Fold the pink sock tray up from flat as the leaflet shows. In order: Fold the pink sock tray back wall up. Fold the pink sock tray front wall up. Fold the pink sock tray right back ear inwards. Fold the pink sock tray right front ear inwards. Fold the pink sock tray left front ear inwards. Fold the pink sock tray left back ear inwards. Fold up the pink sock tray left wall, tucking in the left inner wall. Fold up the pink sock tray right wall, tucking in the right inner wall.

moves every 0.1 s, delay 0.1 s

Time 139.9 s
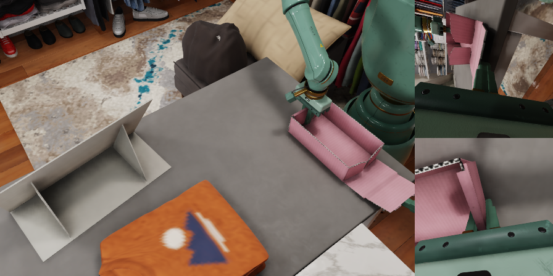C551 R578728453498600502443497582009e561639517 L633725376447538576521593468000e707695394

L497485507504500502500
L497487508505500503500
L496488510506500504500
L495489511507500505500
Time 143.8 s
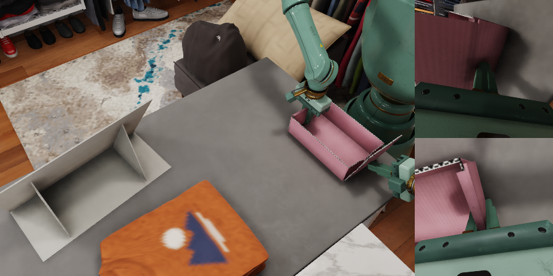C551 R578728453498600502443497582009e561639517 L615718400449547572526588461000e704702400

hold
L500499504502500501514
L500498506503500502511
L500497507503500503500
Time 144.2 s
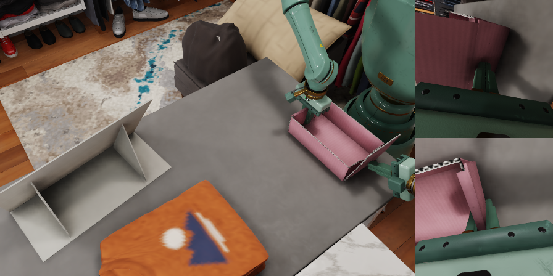C551 R578728453498600502443497582009e561639517 L615718401449546573526589462012e704702401

L500496506502500502509
L499494505503500502500
L498493504504501502512
L497493505504501503500
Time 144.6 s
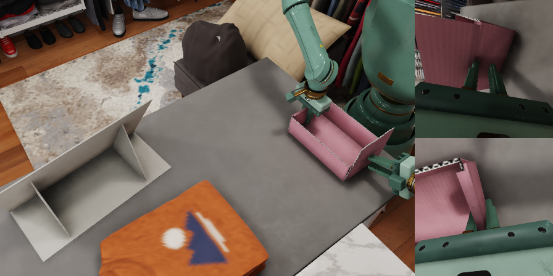C551 R578728453498600502443497582009e561639517 L615716402448541575523591466030e704703402

L496492506504500503511
L496491507503500502500
L496491508502500502510
L496493509499500500500
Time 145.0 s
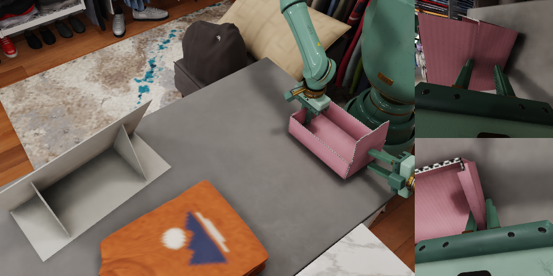C551 R578728453501600499443501582011e560640519 L614713403447536577520593470048e704703402

R500503503506500504494 L495495511496500498500
R500503503505500504494 L495497511494500496500
R501502502505500504494 L495500511492500495500
R502502501505499504493 L495502511491501493500
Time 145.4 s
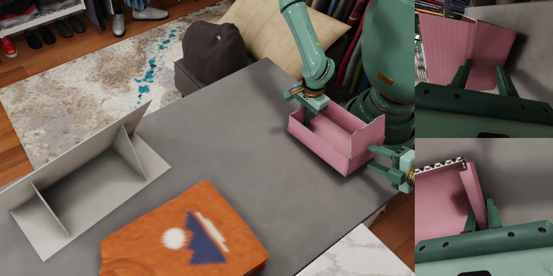C551 R577728453501600499443501582013e559640520 L613711404447541575523591466048e703702401

R502502500505499504493 L494503511490501492495
L494505512488500491500
R503502499505499503494 L493505513485500490500
R504502498504499503494 L493505514485501489500
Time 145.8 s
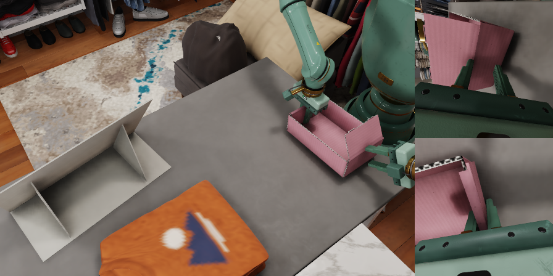C551 R577728454500600500443500582011e559640520 L613712403453559566534581452039e703699397

R504502497504499503494 L492505515486501490500
R503503498505500503495 L494507513486500491500
R501502500503500502495 L499506505486500491494
R501502502502500501495 L500505502486500490500
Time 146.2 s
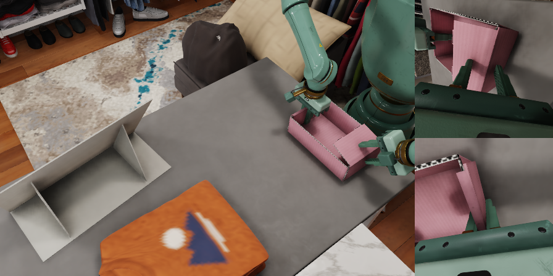C551 R578728453498600502443497582009e560639518 L611713407463576553543565437043e698694393

L499505501487500490500
L499503501492500494500
hold
hold
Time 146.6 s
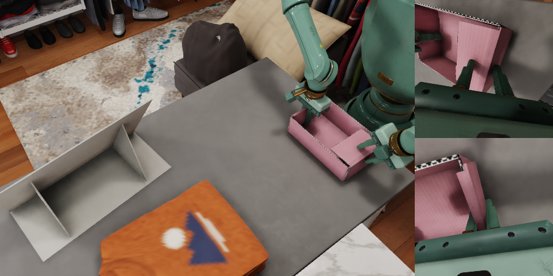C551 R578728453498600502443497582009e561639517 L611714407471586541549550429036e694690390

hold
hold
hold
L500504502496500497500
L499507503493500495500
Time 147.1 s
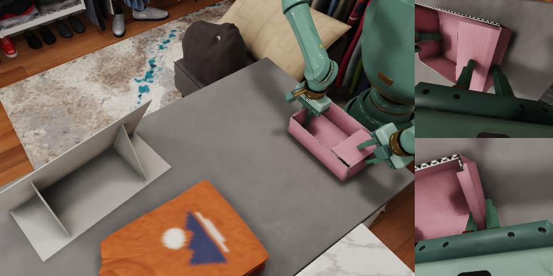C551 R578728453498600502443497582009e561639517 L611714407471586541549550429037e694690390

L499507503492500494500
L499508502492500494500
L499509502492500494500
L500510502491500494495
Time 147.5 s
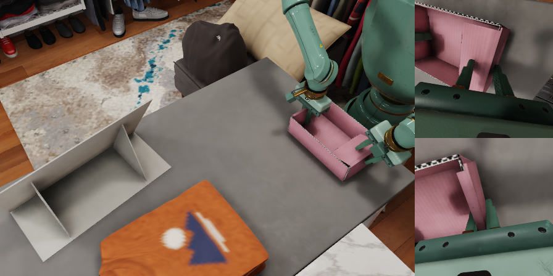C551 R578728453498600502443497582009e561639517 L611715407478592532552539424037e690688389

L501511501491500494500
L500511502492500495500
L500510502493500495500
L500509502494500495500e496504504
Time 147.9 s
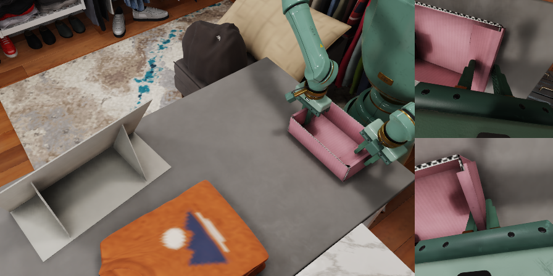C551 R578728453498600502443497582009e561639517 L611718407485597520555525420033e686686389

L500510502494500495500
L499510502494500496504
L499510502495500497500
L500510502496500497495
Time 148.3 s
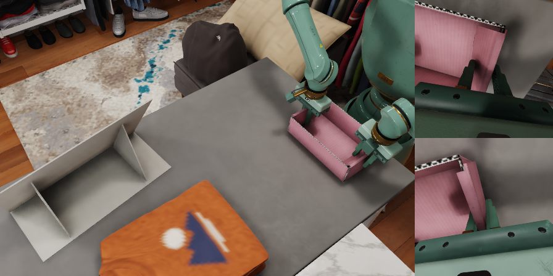C551 R578728453498600502443497582009e561639517 L611721407491599511556514419034e682686390

L502509501496500497494
L502509502497500497500
L501509502496500497500
L500508502496500497500
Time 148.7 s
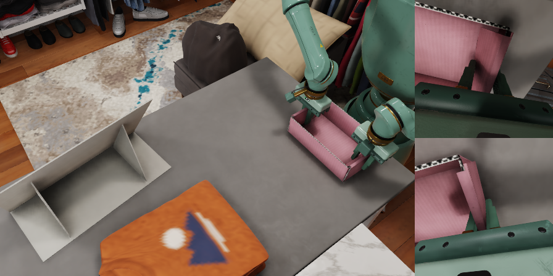C551 R578728453498600502443497582009e561639517 L612724407495600506557508418031e681686391

L500507502496500497500
L500507502497500498497
L500505501498500499509
hold
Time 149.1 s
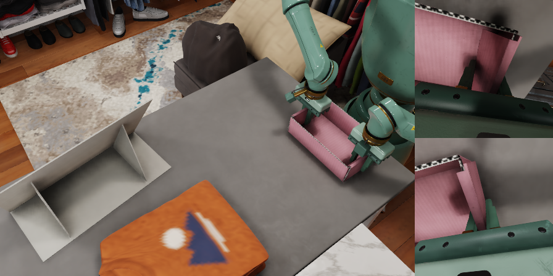C551 R578728453498600502443497582009e561639517 L612727406499600500557501418030e679686391

hold
L500500502
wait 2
L500500501500500500494
L500500500500500500490
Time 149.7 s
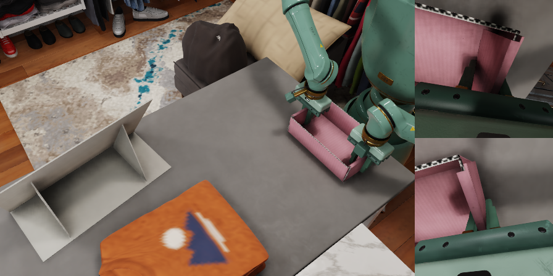C551 R578728453498600502443497582009e561639517 L612728406499600500557501418031e679687392

L501500500500500500490
L501500501499500499500
L501500501499500499493
L502500500499500499490
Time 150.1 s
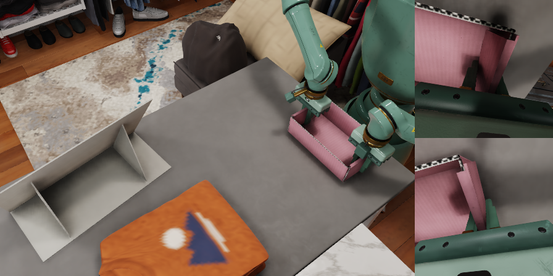C551 R578728453498600502443497582009e561639517 L612728406499600501557501418023e679687391

L502500500499500499490
L501499501
L501499501499500500494
L501499501
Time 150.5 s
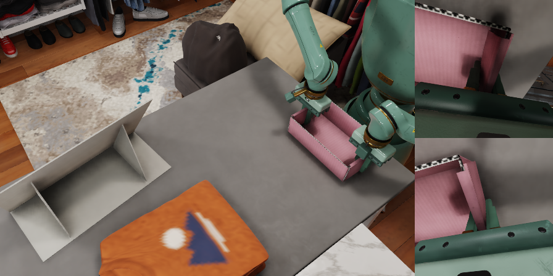C551 R578728453498600502443497582009e561639517 L613728405500600500557500418015e680686391

L501499501500500500496
L501499501500500499495
L500499502500500499495
L500499502500500500495
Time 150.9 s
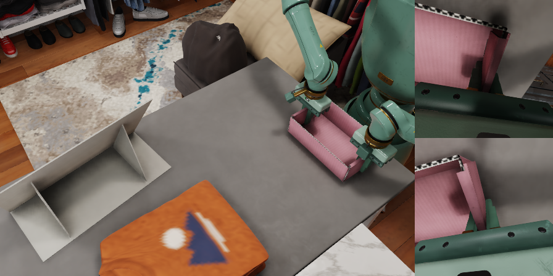C551 R578728453499600502443497582009e561639517 L613728404500600500557500418009e680686391

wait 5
L500498502
hold
hold
hold
R499502503501500502514 L500498503500500500514
R499502503501500502511 L500498503500500500511
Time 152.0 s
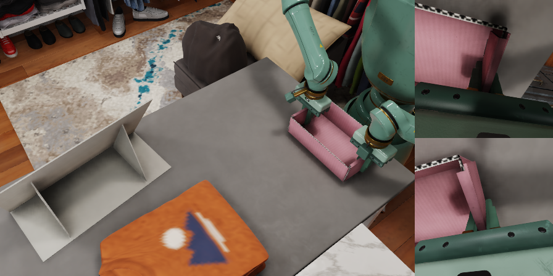C551 R578728453499600502443498582009e561639517 L613727404500600499557500418009e680686391

L500499502
hold
hold
hold
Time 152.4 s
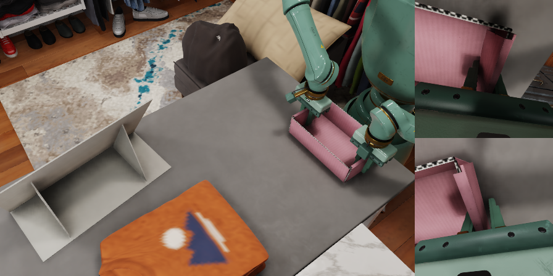C551 R578728453497600503443496582020e561639517 L613727404500600500557500418020e680686391

R500501503500500500514 L500499502500500500514
R500500503 L500498502
R501498502500500500512 L500496502500500500517
R501496502 L500494501
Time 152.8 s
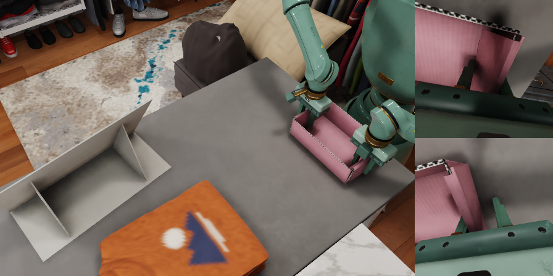C551 R578728453498600503443496582044e561639517 L613727404499600500557500418045e680686391

R501496502 L500495501
L500497502499500499497
hold
L500499502500500500496
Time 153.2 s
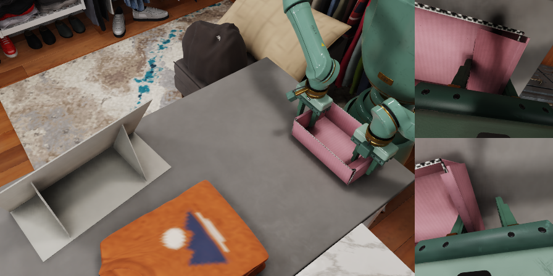C551 R578727453498600503443496582045e561638517 L613725404500600499557499418046e680684390

L500499502500500500509
L500500502500500500500
hold
L500500502500500500490
L500499502500500500514
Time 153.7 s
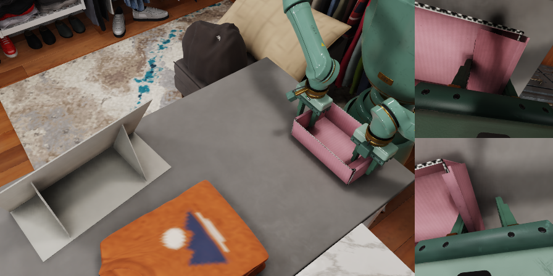C551 R578727453498600503443496582045e561638517 L613725404500600500557500418045e680684390

L500499502500500500507
hold
hold
hold
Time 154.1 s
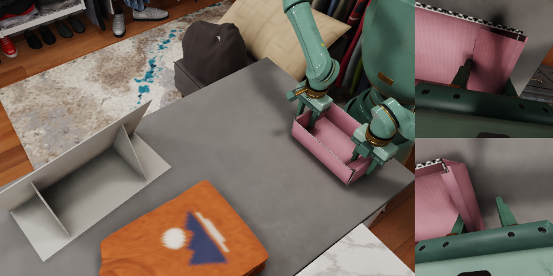C551 R578727453498600503443496582045e561638517 L613725404500600500557500418046e680684390

hold
hold
R500500503 L501500502
hold
L500500502
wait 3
R503499499 L500501502
R506496495500500500504 L500503502499500500490
R506489495 L500503502500500500490
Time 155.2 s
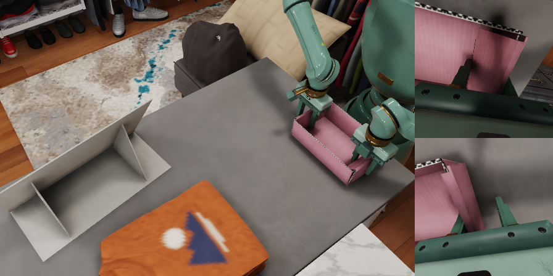C551 R578726453498600503443496582045e561638517 L613725404500600500557500418045e680685390

R503483499 L501503502500500500495
R501481502 L501502501
R500480503 L502501500499500500492
R500479502 L502500499
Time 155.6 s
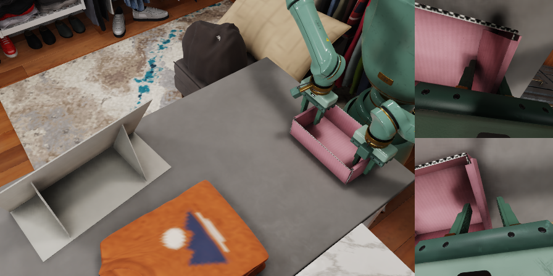C551 R580721451498600503443496582049e562634516 L613727404500600500557500418031e680685390

R499479501500500500504 L502499499500500500495
R500479501 L502499499
R501479501 L502499498500500500493
R501483502 L502500499
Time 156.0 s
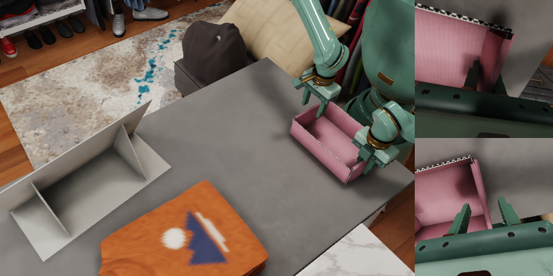C551 R580711450498600503443496582053e562629518 L614727403499600500557500418019e681685390

R500487502 L502500499499500499494
R499488503 L502500500
R498486504500500500505 L502500500500500500497
R497485507 L502500500500500500500
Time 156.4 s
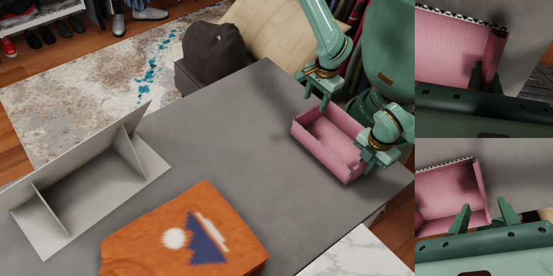C551 R580704450498600503443496582053e563625519 L615727402500600500557500418010e682685390

R497484509500500500504 L502500501499500500495
R495484512 L501500502499500500495
R494485514500500500503
R492485517 L500500502
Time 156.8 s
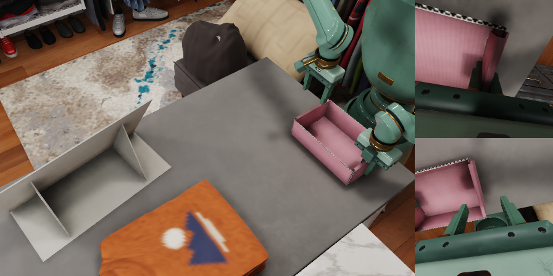C551 R579697453498600503443496582062e562621523 L615727401500600499557500418009e683685389

R492486519501500500503 L500500502500500500500
R492488520 L500501502
R492490520 L500503502
R492492518 L500504502
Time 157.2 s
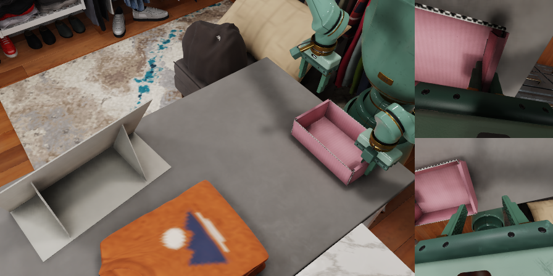C551 R575691460498600503442496582068e561617531 L615727401500600500557500418009e683685389

R493495515 L500506502
R496498508 L501508502
R498500504500500500505 L501509502
L501510502
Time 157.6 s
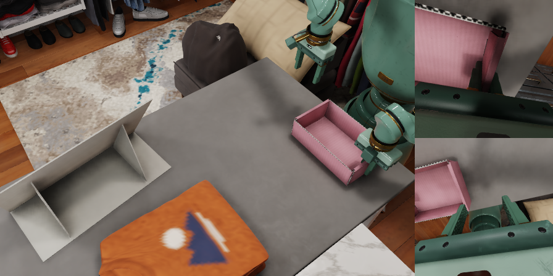C551 R573688465498600503442496582068e560615536 L615727401500600500557500418009e683685389

L501511502
R500501501500500500497
hold
hold
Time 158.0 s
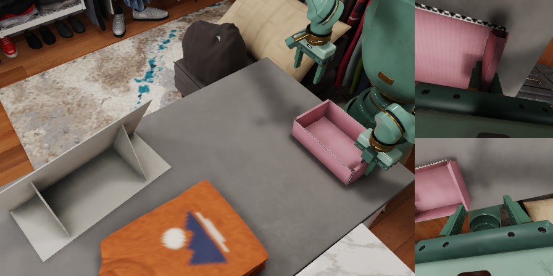C551 R573688465498600503442496582070e560615537 L615727401499600500557500418010e683685390

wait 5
R498502500
hold
hold
hold
